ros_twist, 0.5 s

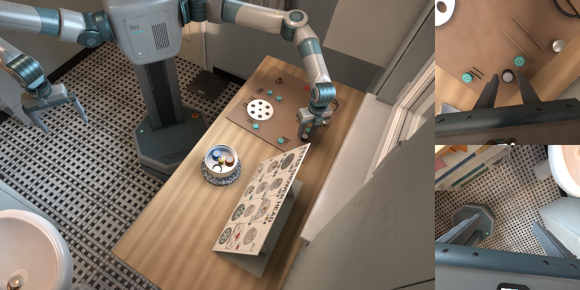R 447 -404 251, 0 0 -100, 0 -100 0, 128. L 688 512 47, 0 0 -100, 13 99 0, 44. Base. Camera 1245 -96 1088, -52 18 -84, 35 94 -1

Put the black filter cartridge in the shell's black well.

right_twist: {linear: {x: 0.000, y: 0.000, z: 0.000}, angular: {x: 0.00, y: 0.00, z: 0.00}}
right_gripper: {position: 0.128}
left_twist: {linear: {x: 0.000, y: 0.000, z: -0.019}, angular: {x: 0.00, y: 0.00, z: 0.00}}
left_gripper: {position: 0.044}
cmd_vel: {linear: {x: 0.000, y: 0.000}, angular: {z: 0.000}}
